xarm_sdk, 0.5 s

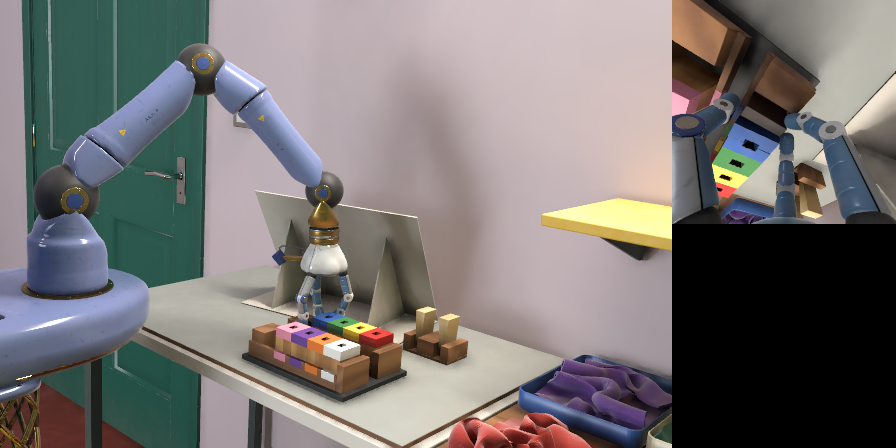R 460 -270 82, 2 -4 -100, 100 9 2, 45, tips 0 -63 147, 10 4 146, -13 12 145. Base. Camera -635 -1270 574, 73 65 -20, 67 -74 6
arm.set_servo_cartesian([459.7, -270.5, 81.6, 179.1, 2.6, 95.1])
arm.set_gripper_position(270)
arm.move_thumb(0.0, -63.3, 147.2)
arm.move_index(10.2, 3.7, 145.9)
arm.move_middle(-13.0, 11.7, 144.6)
base.move(0.0, 0.0, 0.0)

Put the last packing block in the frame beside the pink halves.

arm.set_servo_cartesian([464.3, -265.2, 102.4, 179.0, 2.5, 95.1])
arm.set_gripper_position(295)
arm.move_index(13.6, 9.8, 147.4)
arm.move_middle(-12.9, 11.9, 144.3)
base.move(0.0, 0.3, 0.0)
